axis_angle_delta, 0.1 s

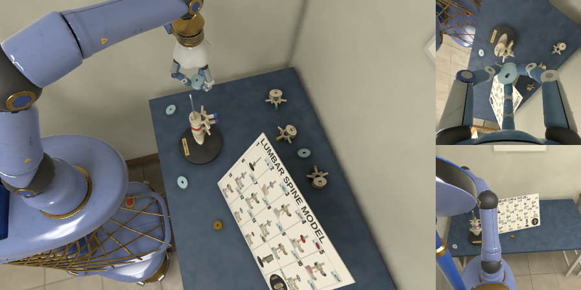R 505 138 371, 1 1 -100, 100 -7 1, 34, tips 0 -25 147, 22 13 146, -22 13 146. Base. Camera 457 -347 1001, 8 41 -91, 97 -25 -3

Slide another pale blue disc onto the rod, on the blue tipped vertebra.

position: -0.7 -1.5 0.4; rotation: -0.11 0.12 0.99 3.5; gripper: 2.0; thumb: 0.0 0.9 -0.4; index: -0.9 -0.7 -0.4; middle: 0.8 -0.7 -0.4
base: 0.0 0.0 0.0
